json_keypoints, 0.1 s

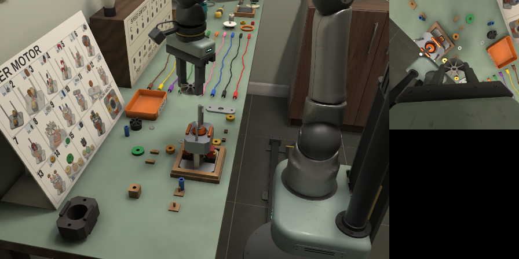R 377 125 177, 0 -1 -100, 84 -55 0, 45. Camera 210 873 597, 17 -80 -58, -98 -20 0
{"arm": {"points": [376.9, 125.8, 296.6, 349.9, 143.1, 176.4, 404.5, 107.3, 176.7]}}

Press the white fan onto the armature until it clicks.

{"arm": {"points": [358.8, 162.5, 314.0, 332.7, 169.9, 193.8, 385.7, 154.0, 194.1]}}
